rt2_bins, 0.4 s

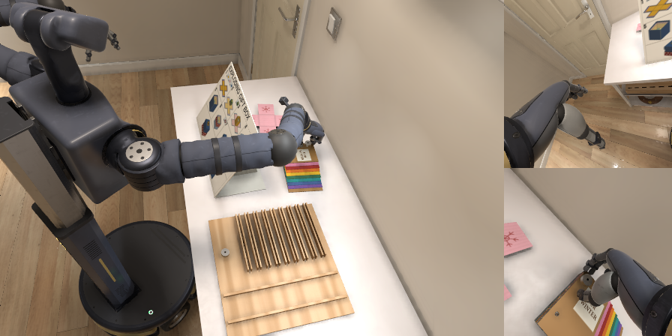R 690 -336 58, 0 0 -100, 93 -37 0, 40, tips 15 19 125, 24 74 125, 6 74 126, -10 40 65, -21 39 59. L 317 374 283, 0 0 -100, -100 0 0, 96, tips 15 12 123, 21 -106 124, 4 -106 125, -13 -107 122, -28 -104 102. Base. Camera -168 -729 1002, 50 38 -78, 66 -75 6

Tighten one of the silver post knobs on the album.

0 128 127 128 128 127 188 147 128 128 128 128 128 128 128 128 128 128 128 128 128 128 128 128 128 128 128 128 128 0 128 128 128 128 128 128 128 128 128 128 128 128 128 128 128 128 128 128
